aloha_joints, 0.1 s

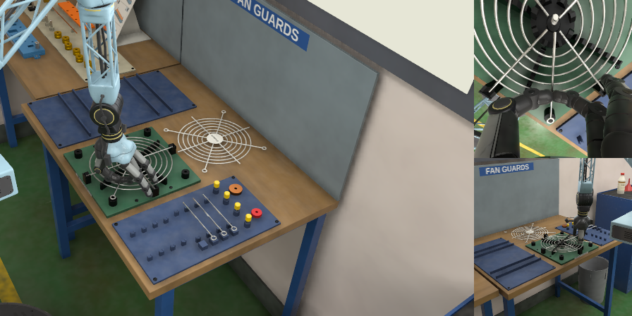R joints 4 40 1 137 39 -4 10, 507 -35 37, 10 -5 -99, 61 -78 10, 0, tips 0 -12 158, 30 96 175, 0 7 160, -30 96 175. Torso joints 637. Camera -142 -1101 1164, 57 53 -63, 74 -67 11
[0.063, 0.705, 0.009, 2.392, 0.678, -0.074, 0.171, 0.00, 0.000, -0.012, 0.158, 0.030, 0.096, 0.175, 0.000, 0.007, 0.160, -0.030, 0.096, 0.175, 0.637]

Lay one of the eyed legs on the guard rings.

[0.069, 0.710, 0.018, 2.393, 0.676, -0.082, 0.172, 0.00, 0.000, 0.001, 0.149, 0.030, 0.095, 0.176, 0.000, -0.015, 0.144, -0.030, 0.095, 0.176, 0.637]
